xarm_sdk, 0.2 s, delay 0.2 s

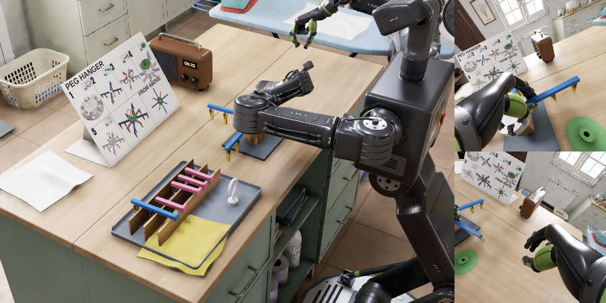R 486 -379 221, 0 26 -97, 99 12 3, 15, tips 15 31 125, 24 62 125, 6 62 125, -10 41 66, -21 39 59. L 488 -105 121, 24 -28 -93, -97 -4 -24, 6, tips 16 -36 124, 24 -57 126, 8 -57 125, -10 -43 56, -22 -42 51. Base. Camera -228 1393 1162, 40 -69 -60, -87 -50 0
right.set_servo_cartesian([486.0, -379.4, 220.6, 178.0, -14.9, 97.4])
right.set_gripper_position(136)
right.move_thumb(15.0, 31.4, 124.6)
right.move_index(23.7, 61.7, 125.4)
right.move_middle(6.2, 62.0, 125.0)
right.move_ring(-9.5, 40.6, 66.0)
right.move_little(-21.4, 39.0, 59.4)
left.set_servo_cartesian([488.4, -105.0, 121.0, -165.5, -16.6, -91.7])
left.set_gripper_position(53)
left.move_thumb(15.9, -36.2, 124.3)
left.move_index(23.9, -57.2, 125.6)
left.move_middle(8.4, -57.1, 125.0)
left.move_ring(-10.5, -42.6, 55.9)
left.move_little(-22.1, -41.6, 50.5)
base.move(0.0, 0.0, 0.0)

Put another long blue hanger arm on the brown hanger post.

right.set_servo_cartesian([486.1, -379.2, 220.6, 178.0, -14.8, 97.4])
right.set_gripper_position(138)
right.move_index(23.7, 61.9, 125.4)
right.move_middle(6.2, 62.2, 125.1)
right.move_ring(-9.5, 40.7, 66.2)
right.move_little(-21.3, 39.0, 59.1)
left.set_servo_cartesian([488.9, -106.2, 111.1, -172.1, -7.7, -91.1])
left.set_gripper_position(0)
left.move_thumb(18.7, -63.2, 112.9)
left.move_index(20.9, -42.8, 119.5)
left.move_middle(5.7, -43.3, 118.2)
left.move_ring(-10.7, -42.8, 55.7)
left.move_little(-21.8, -41.6, 50.4)
base.move(0.0, 0.1, 0.0)
